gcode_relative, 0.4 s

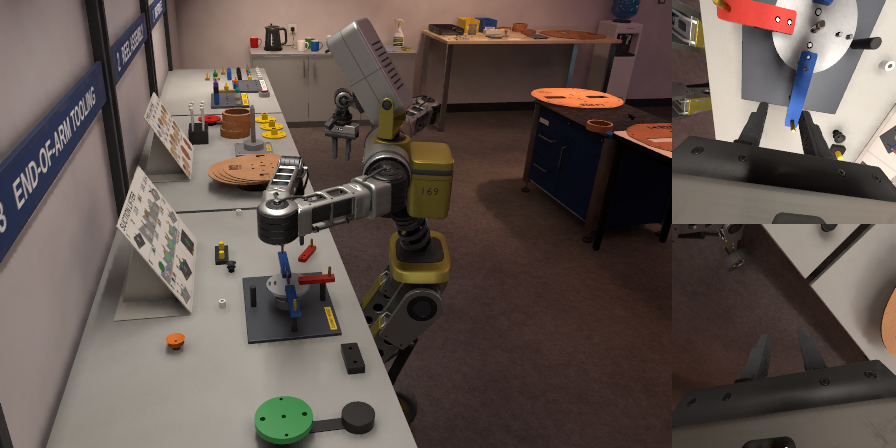R 199 -469 187, 0 0 -100, 96 -28 0, 35. L 295 120 143, 0 1 -100, 98 21 0, 42. Base. Camera 92 1529 877, 5 -90 -43, -100 -7 2

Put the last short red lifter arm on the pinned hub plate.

T2 G91 G1 X-10.5 Y-93.0 Z-11.7 A-0.2 B-0.2 C-15.3 S41.7
